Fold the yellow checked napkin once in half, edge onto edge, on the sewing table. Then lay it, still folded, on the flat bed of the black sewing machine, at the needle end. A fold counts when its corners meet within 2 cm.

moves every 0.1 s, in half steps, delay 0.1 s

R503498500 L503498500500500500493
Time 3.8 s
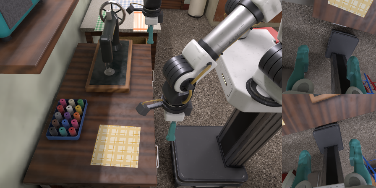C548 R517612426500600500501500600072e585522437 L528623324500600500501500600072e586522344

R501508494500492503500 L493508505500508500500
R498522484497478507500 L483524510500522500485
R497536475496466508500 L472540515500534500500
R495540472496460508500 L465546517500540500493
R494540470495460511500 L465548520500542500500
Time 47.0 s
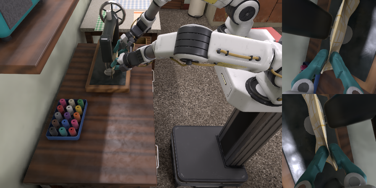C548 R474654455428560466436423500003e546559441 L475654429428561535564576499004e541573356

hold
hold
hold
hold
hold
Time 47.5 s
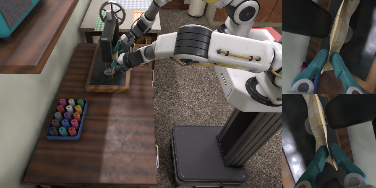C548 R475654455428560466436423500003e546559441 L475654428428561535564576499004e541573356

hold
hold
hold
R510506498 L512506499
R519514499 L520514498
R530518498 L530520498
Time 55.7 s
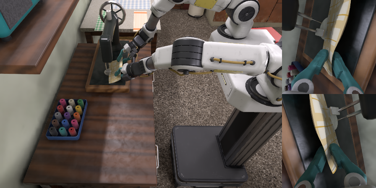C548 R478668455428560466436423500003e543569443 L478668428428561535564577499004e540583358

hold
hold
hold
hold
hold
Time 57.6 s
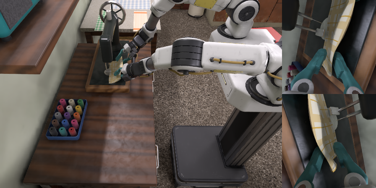C548 R478668455428560466436423500020e543569443 L478668428428560535564577500019e540584358

R506498498 L504498499
R520498498 L520498498
R539498500 L540498498
R553496499 L553498499
R556496500 L556498500
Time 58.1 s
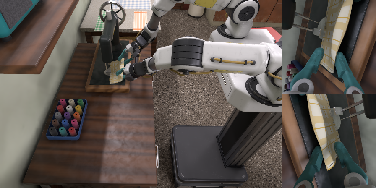C548 R482668455428560466436423500020e543568443 L482668428428560535564577500020e540583357

R555498498 L553498499e500496493
R547498497500500500500 L548498498e500496493
R530498498 L530498498e499502496
L514498500e500500500
R504500499 Le500502500
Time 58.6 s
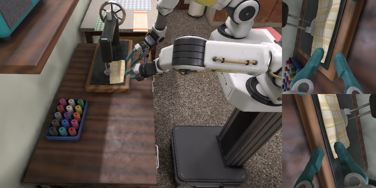C548 R492668455428560466436423500020e544565443 L492668428428560535564577500020e540581355

hold
hold
R518482497500500497510 L519482499500500497511
R536464499501500494526 L538464498500500493526
R555444498500500490500 L555444498499500488500e507444485
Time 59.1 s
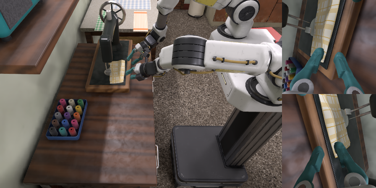C548 R494666455429561466435424500020e544564443 L494666428429561535565576500020e540580355

R566434500501500487540 L565436498500500486540e511436485
R570428499500500483524 L572430501498500484540e516428484
R572428498499500481511 L573428500500500483533
R562438498498500484500 L563438499498500484500
R548454498498498487500 L548452498501500487500
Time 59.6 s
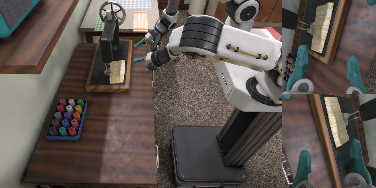C548 R509651455436569467426432501072e553546440 L509651428436569535573568500072e543565351

R526474499 L527474500500500493500
R512488499 L513488501
L504498499499500498500
hold
hold
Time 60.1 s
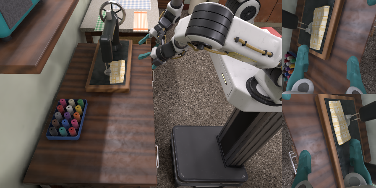C548 R514647455439572466424436501072e559539440 L514647428440572535576565499072e546558351

hold
hold
hold
hold
hold
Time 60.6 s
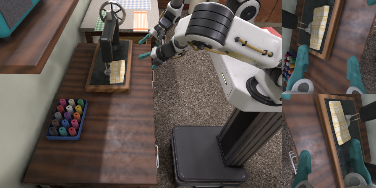C548 R514647455439572466424436501072e559539440 L514647428440572535576565499072e546558351

hold
hold
hold
hold
hold
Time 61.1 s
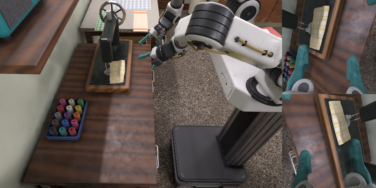C548 R514647455439572466424436501072e559539440 L514647428440572535576565499072e546558351

done
